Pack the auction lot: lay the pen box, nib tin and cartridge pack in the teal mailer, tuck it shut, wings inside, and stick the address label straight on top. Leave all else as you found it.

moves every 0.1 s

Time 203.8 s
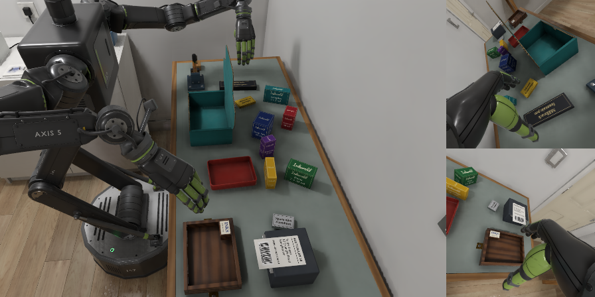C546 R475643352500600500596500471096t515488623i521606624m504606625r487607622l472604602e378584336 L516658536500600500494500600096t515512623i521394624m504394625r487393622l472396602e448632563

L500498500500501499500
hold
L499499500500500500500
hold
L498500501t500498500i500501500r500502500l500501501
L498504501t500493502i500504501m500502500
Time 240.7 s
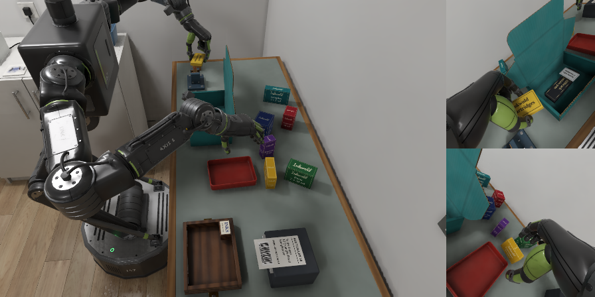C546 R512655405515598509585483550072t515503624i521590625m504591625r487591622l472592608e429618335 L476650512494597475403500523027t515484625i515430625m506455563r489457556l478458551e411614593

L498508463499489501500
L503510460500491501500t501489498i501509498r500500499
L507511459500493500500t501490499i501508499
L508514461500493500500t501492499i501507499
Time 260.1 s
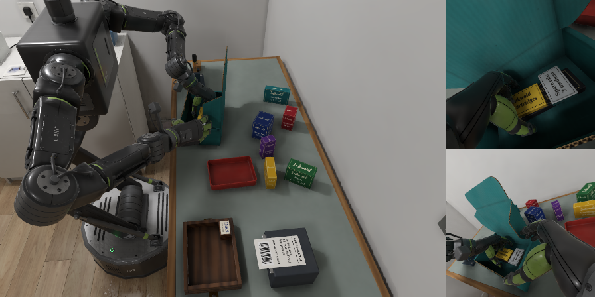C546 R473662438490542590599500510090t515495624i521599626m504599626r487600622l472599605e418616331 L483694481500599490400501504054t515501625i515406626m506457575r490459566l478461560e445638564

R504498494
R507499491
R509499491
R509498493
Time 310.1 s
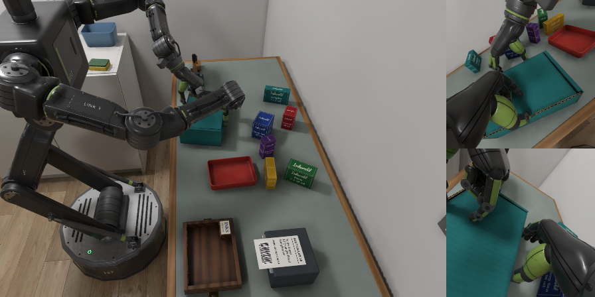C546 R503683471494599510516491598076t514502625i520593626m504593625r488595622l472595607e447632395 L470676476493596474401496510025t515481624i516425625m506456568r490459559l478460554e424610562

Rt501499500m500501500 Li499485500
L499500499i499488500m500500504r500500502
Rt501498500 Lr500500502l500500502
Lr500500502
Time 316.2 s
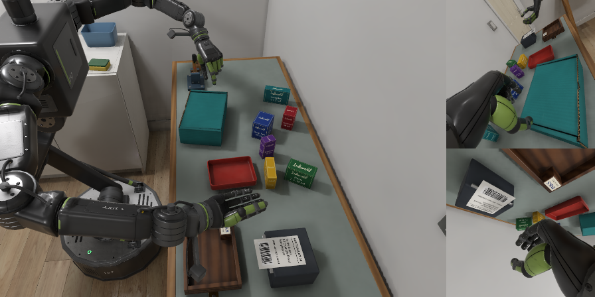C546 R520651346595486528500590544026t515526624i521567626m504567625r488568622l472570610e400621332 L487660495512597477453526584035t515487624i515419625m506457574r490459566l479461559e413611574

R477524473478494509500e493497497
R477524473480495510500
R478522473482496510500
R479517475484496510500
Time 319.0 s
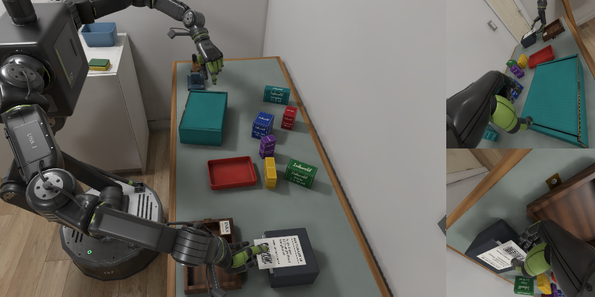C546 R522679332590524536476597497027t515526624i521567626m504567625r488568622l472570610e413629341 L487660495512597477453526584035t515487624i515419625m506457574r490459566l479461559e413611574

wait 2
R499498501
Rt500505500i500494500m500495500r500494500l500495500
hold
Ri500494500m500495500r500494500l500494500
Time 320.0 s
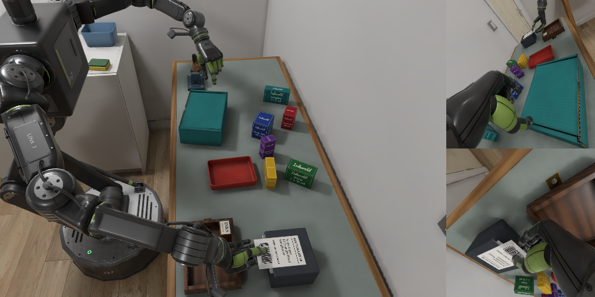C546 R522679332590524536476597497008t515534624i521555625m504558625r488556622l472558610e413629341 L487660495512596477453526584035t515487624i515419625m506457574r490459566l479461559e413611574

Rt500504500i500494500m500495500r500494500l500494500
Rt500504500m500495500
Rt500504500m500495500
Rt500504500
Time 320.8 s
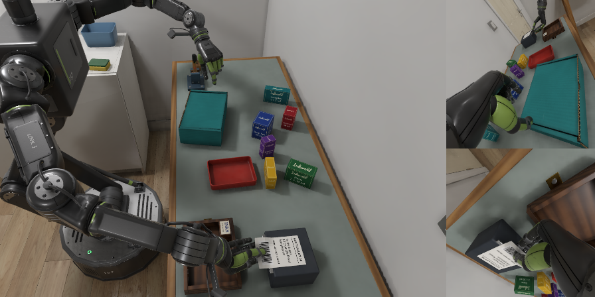C546 R522679332590524536476597497000t515539624i521550625m504551625r488547621l473549610e413629341 L487660495512596477453526584035t515487624i515419625m506457574r490459566l479461559e413611574

Rt502516494i499490496
hold
R498498501
R497498502i499489496
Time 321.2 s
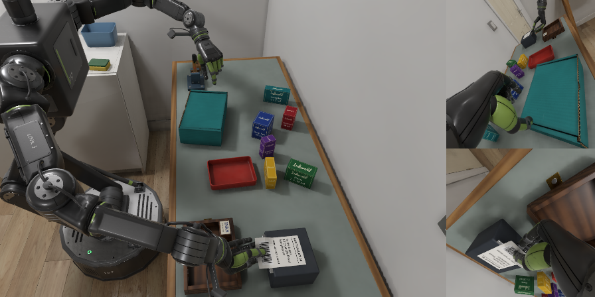C546 R522679332591523535476597497000t515540624i521550625m504551625r488547621l473549610e413629341 L487660495512597477453526584035t515487624i515419625m506457574r490459566l479461559e413611574

hold
hold
R498497502
R498495502500500501500
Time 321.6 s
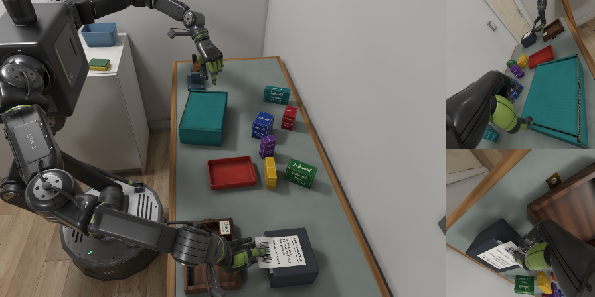C546 R522679332591524535476597497000t515540624i520550625m504551625r488547621l473549610e413629340 L487660495512597477453526584035t515487624i515419625m506457574r490459566l479461559e413611574

R499491502500500503500
R501488502500500504500
R502486502499500504500
R502486502499500504500
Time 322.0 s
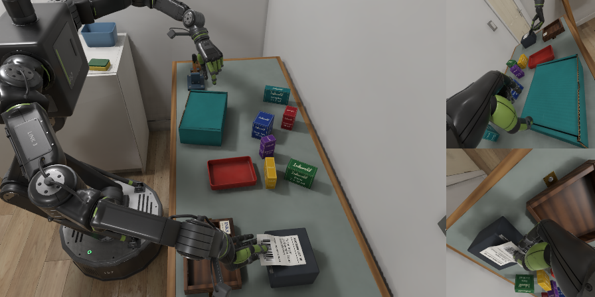C546 R523674332589529535470595497000t515540624i520550625m504551625r488547621l473549610e415627341 L487660495513596477453526584035t515487624i515419625m506457574r490459566l479461559e413611574

R502487502500500504500
R501488501500500503500
R500491501
R499494501500500501500
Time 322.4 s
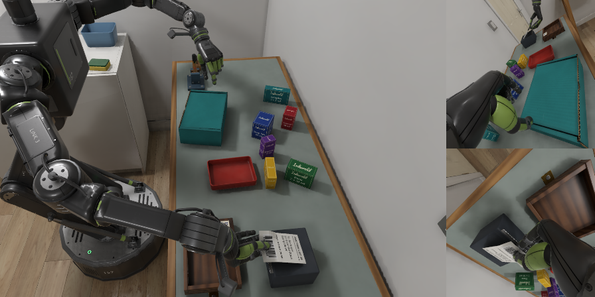C546 R524671333588533535466594497000t515540624i520550625m504551625r488547621l473549610e418625343 L487660495512596477453526584035t515487624i515419625m506457574r490459566l479461559e413611574

hold
hold
hold
hold
R499496502
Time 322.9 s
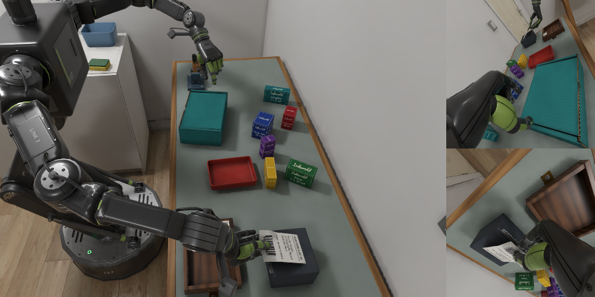C546 R524671333588533535466594497000t515540624i520550625m504551625r488547621l473549610e419624343 L487660495513596477453526584035t515487624i515419625m506457574r490459566l479461559e413611574

R499493502500500499500t501515494
R499488501500500497500
R499483501500500496500
R495479503500500495500
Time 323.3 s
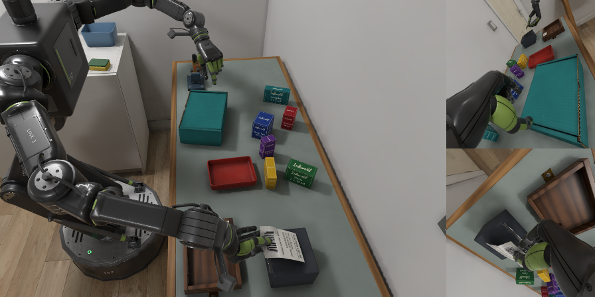C546 R524665333589529535470595497000t515540624i520550625m504551625r488547621l473549610e417623341 L487660495512596477453526584035t515487624i515419625m506457574r490459566l479461559e413611574

R492477507500500494500
R490479508501500494500
R490482507501500495500
R493487505500500496500
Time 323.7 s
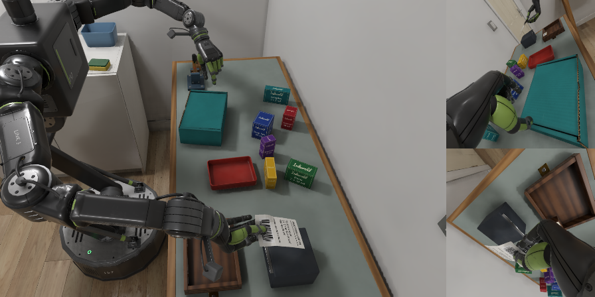C546 R520657336591522535478597498000t515540624i520550625m504551625r488547621l473549610e408621336 L487660495513596477453526584035t515487624i515419625m506457574r490459566l479461559e413611574

R496491504500500497500
R498495503
R499497501
hold
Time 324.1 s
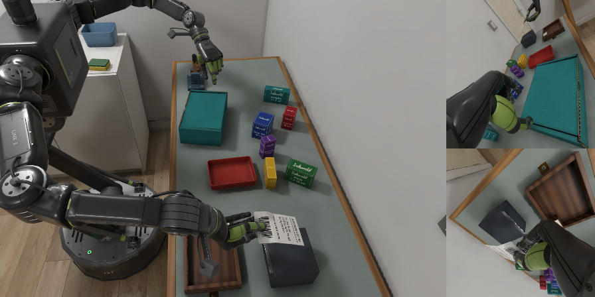C546 R520655336591520535479598498000t515540624i520550625m504551625r488547621l473549610e407620335 L487660495512597477453526584035t515487624i515419625m506457574r490459566l479461559e413611574

hold
hold
Lt500503501i501497501m500500504r500501501
Lt500510501i502489501m499497520r500503512l500501504
Lt500518500i504482500m498475542r498488541l500499526
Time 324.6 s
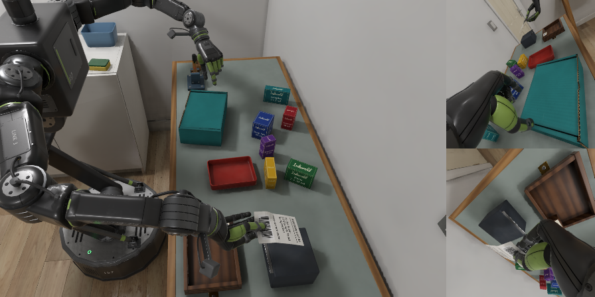C546 R520655336591520535479598498000t515540624i520550625m504551625r488547621l473549610e407620335 L487660495513596477453526584044t515493625i516411626m506457587r490462573l479462562e413611574

Lt500521498i505483499m498451544r495461554l497476546
Li504488499m499442529r497435541l492441540
Li503493498r500451518l492437517
Li501497499m500480501r502473501l496459497
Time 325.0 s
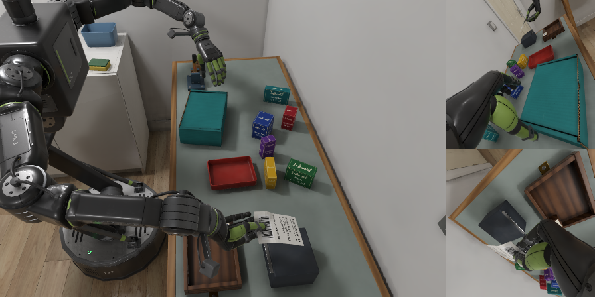C546 R520655336591520535479598498000t515540624i520550625m504551625r488547621l473549610e407620335 L487660495512597477453526584096t515511623i521397625m504397626r487403624l472405607e413611574

Lr501487498l500485494
Ll500495497
hold
Ll500498499
R498498502
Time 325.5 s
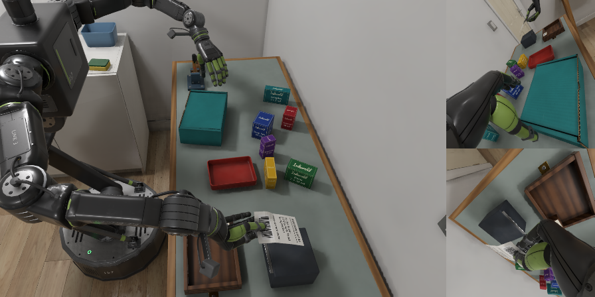C546 R520655336591520535479598498000t515540624i520550625m504551625r488547621l473549610e407620335 L487660495513596477453526584096t515512623i521396625m504394626r488393622l472396602e413611574

R496498507
R494498514
R489497525500501500500
R485495536500502500500
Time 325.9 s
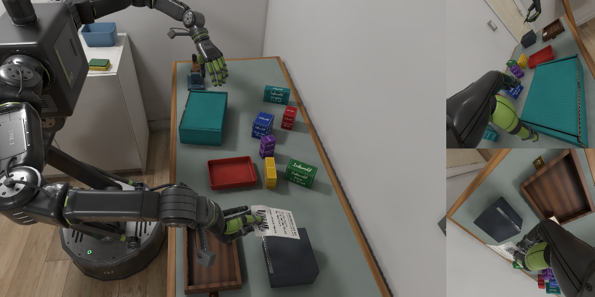C546 R518655342592520534479598498000t515540624i520550625m504551625r488547621l473549610e403619333 L487660495512597477453526584096t515512623i521396625m504394626r488393622l472395602e413611574

R483496543500502500500
R482498545
R481497545500501500500
R481496546500502500500
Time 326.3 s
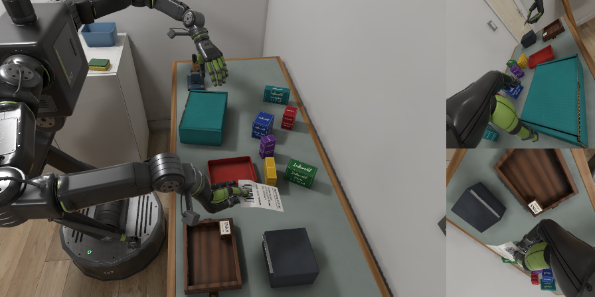C546 R510654361593520532479598498000t515540624i520550625m504551625r488547621l473549610e398617331 L487660495513596477453526584096t515512623i521396625m504394626r488393622l472395602e413611574

R482496547501502500500
R482497547501502500500
R482498547500502500500
R482498547t500514495m501497499
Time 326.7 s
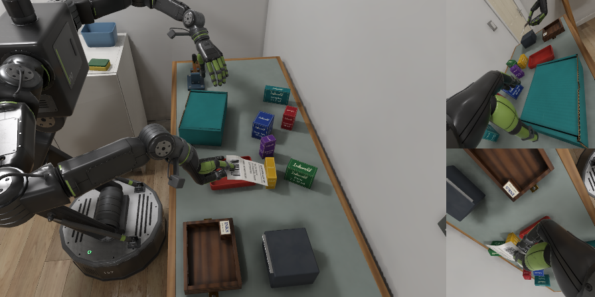C546 R503653381594520529479598499000t515540624i520550625m504551625r488547621l473549610e399618332 L487660495512596477453526584096t515512623i521396625m504394626r488393622l472395602e413611574

R483498545500501500500
R483499545501502500500
R483500545500502500500e522509512
R483501545500502500500
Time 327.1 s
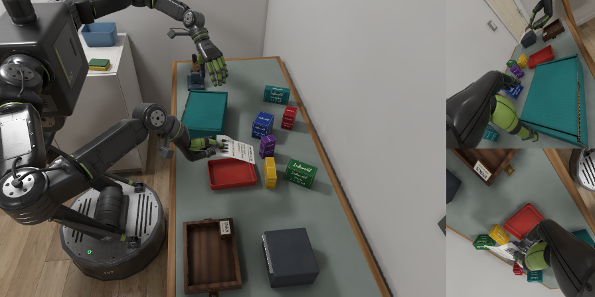C546 R496654401594520527479598500000t514540624i520549625m505552625r488547621l473549610e407622335 L487660495512596477453526584096t515512623i521396625m504394626r488393622l472395602e413611574

R483501544500502500500
R482503543500502500500
R482502544500502500500
R482502544500502500500
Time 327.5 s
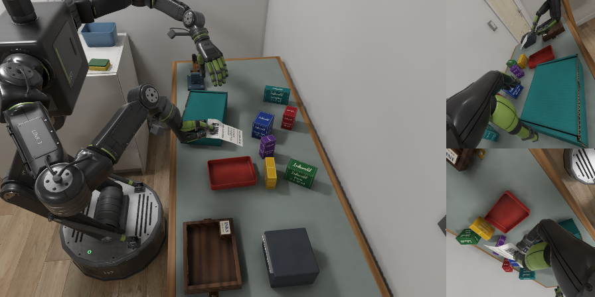C546 R488655420595520524479598500000t514540624i520549625m505552625r488547621l473549610e419629345 L487660495512596477453526584096t515512623i521396625m504394626r488393622l472395602e413611574

R482502544500502500500e532515534
R483503545
R484503545500502500500
R485503543
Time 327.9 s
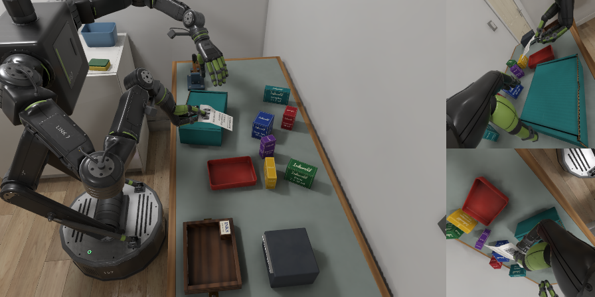C546 R481656439596520521479598501000t514540624i520549625m505552625r488547621l473549610e432636361 L487660495512596477453526584096t515512623i521396625m504394626r488393622l472395602e413611574

R486505541500502500500
R487507537t502515494m500496497
R487507535501501500500e514505537
R489507532e515494533
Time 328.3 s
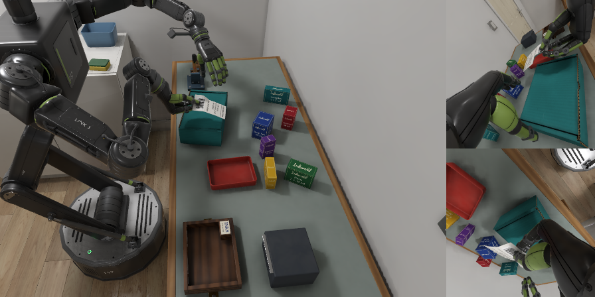C546 R476660456596520519479598502000t515540624i520549625m504552625r488547621l473549610e440641379 L487660495513596477453526584096t515512623i521396625m504394626r488393622l472395602e413611574

R491508530500501500500e515487531
R492510528e514485530
R493509524500501500500e511485526
R493508519e508488522
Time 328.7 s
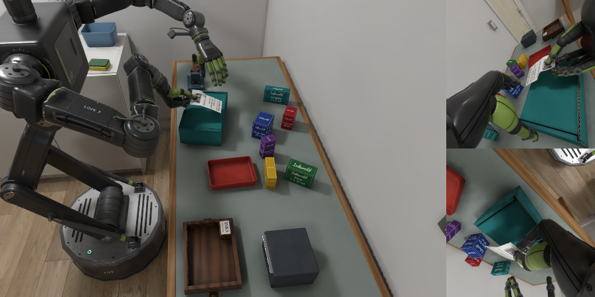C546 R473664469597520517479598502000t515540624i520549625m504552624r488547621l473549610e446635392 L487660495512596477453526584096t515512623i521396625m504394626r488393622l472395602e413611574

R495504513e505490515
R497503507e503493509
R498500502
hold
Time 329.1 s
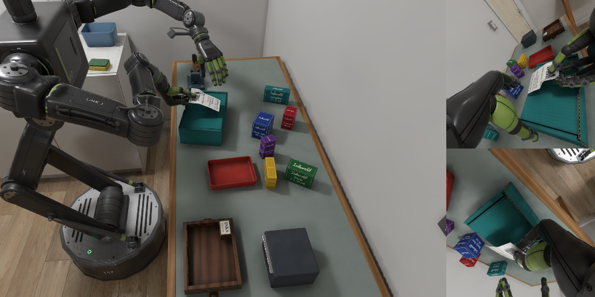C546 R472666473597520517479598502000t515540624i520549625m504552624r488547621l473549610e448632397 L487660495513596477453526584096t515512623i521396625m504394626r488393622l472395602e413610574

hold
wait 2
R500499499
R500499498
hold
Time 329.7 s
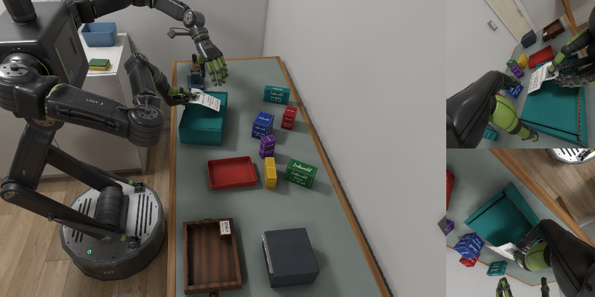C546 R472666473596520517479598502000t515540624i520549625m504552624r488547621l473549610e448632397 L487660495513596477453526584096t515512623i521396625m504394626r488393622l472395602e413610574

hold
Rm500497499
hold
hold
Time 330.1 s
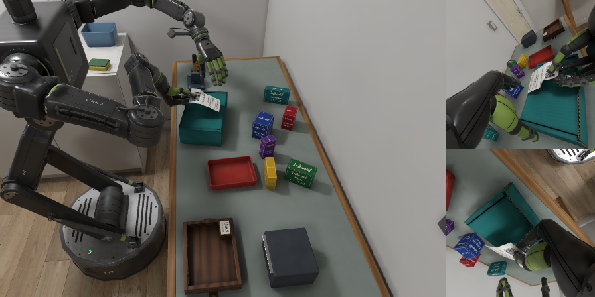C546 R472666473596520517479598502000t515540624i520549625m504552625r488547621l473549610e448632396 L487660495513596477453526584096t515512623i521396625m504394626r488393622l472395602e413610574

hold
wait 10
Rt503514495m500496498
hold
hold
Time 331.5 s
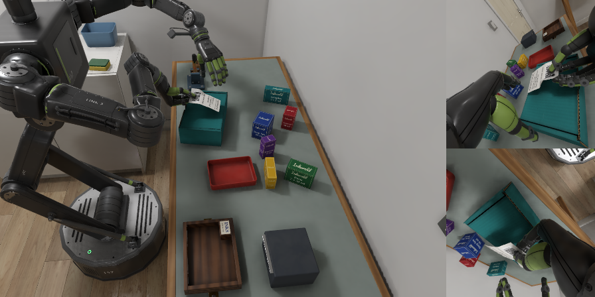C546 R472666473596520517479598502000t515540624i520549625m504552625r488547621l473549610e448632397 L487660495513596477453526584096t515512623i521396625m504394626r488393622l472395602e413610574

hold
hold
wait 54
R499501499 L499499496501500500500t500498501i500501500m500502499r500503500l500502501
R500503500 L500500493502501501500t500491502i500505501m500506500r500506500l500504503
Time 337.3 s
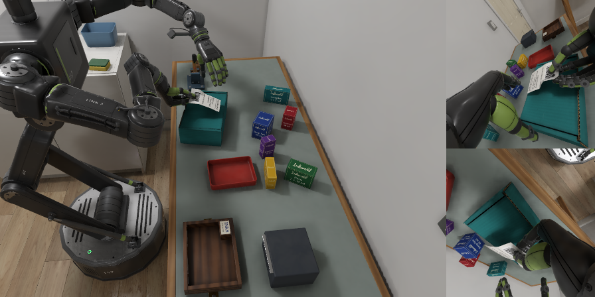C546 R472666473596520517479598502000t515540624i520549625m504552625r488547621l473549610e448632397 L487660494512597478453526585096t515511623i521399626m504395625r488395622l472396603e413610574

R500507500 L501501487503502503500i500504500m500510499r500510500l500507504
R499509500 L501502481504503504500t500487501i500506499m500510500r500509500l500507504
R499509499500500501500 L501503477506504505500t500489500i500504498m500512500r500511500l501510504
R499508500500500502500 L502504475506504505500t500491499i500504498m500512500r500511500l501510503
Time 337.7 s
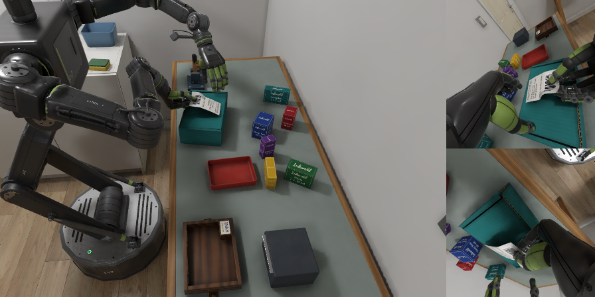C546 R472670473596521517478598502000t515540624i520549625m504552625r488547621l473549610e447634397 L488662487505599484456516588073t515496625i521408626m504408625r488407622l472407608e420609567

R499505499501500503500 L502504475506504505500t500491499i500508499m500512500r500511500l500508502
R498503499501500504500 L501505477505504505500t500489500i500512500m500512500r500511500l500513501
R498502499501500505500 L500507480504503504500t500488500i500512500m500512500r500511500l500513500
R498502500500500506500 L498508483503503503500t500489500i500512500m500512500r500512500l500512500
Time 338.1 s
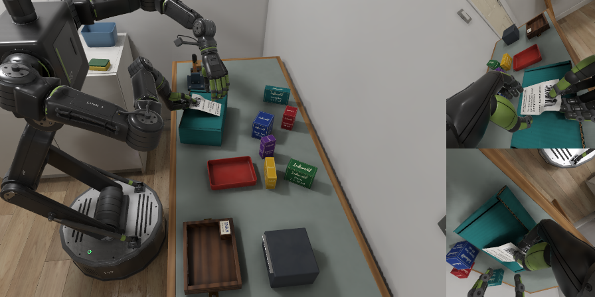C546 R472672473595527517472596503000t515540624i520549625m504552625r488547621l473549610e447635396 L488665478497600491460507591046t515483624i521420625m504424625r488422622l473423609e427608557

R498502500500500505500 L498507486503502502500t500491500i500511500m500505500r500505500l500505500
R498501500501500504500 L498505489502501501500t500498500i500505500m500505500r500506500l500504500
R499501499501501503500m500498499 L499503492501501501500t500498500i500505500r500504500
L499502495t500498500i500502500m500501500
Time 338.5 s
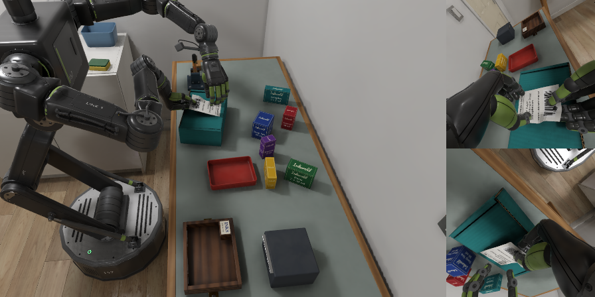C546 R471673473593533516466594504000t515540624i520549625m504551625r488547621l473549610e446635396 L488668473494600493462504592034t515478624i521429625m504430625r488429622l473428609e430609552

R499500500 Lt501486497i500508498m500503499
Lt501495499i500503499
Lt501486497i500508499m500505499
Lt499506502i500497502m500499501
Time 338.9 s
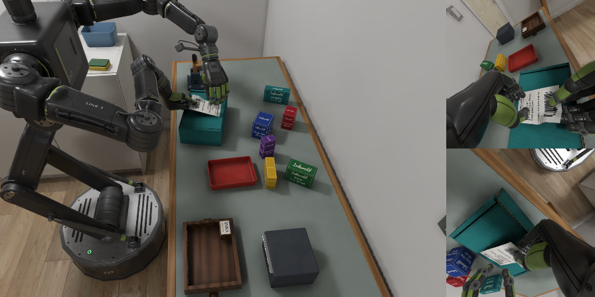C546 R471673473593533516466594504000t515540624i520549625m504551625r488547621l473549610e446635396 L488668473494600493462504592017t516467622i521436624m504434624r488430622l473428609e431609552

Li500497501
L499502499
L498505499t500504500
L498510500e502503497
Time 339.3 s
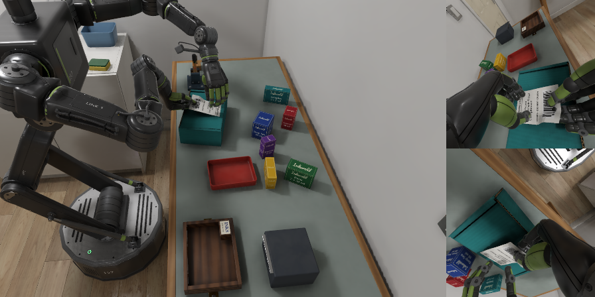C546 R471673473593533516466594504000t515540624i520549625m504551625r488547621l473549610e446635396 L487670473494600493462504592029t515475624i521431625m504431625r488430622l473428609e431610552

L499514500
R499500499500500500500 L499514500
L499513500
L499508500
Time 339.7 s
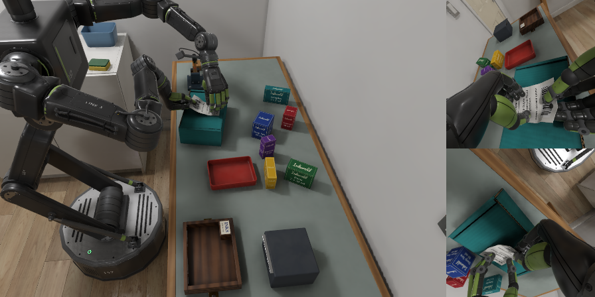C546 R471673473593533516466594504000t515539624i520549625m504551625r488547621l473549610e446635396 L488675473494600493462504592029t516475624i521431625m504431625r488430622l473428609e431613551

L499507500
L499508500
L498508500t499500501
Rt502516494m500499500 L498508500t498500501
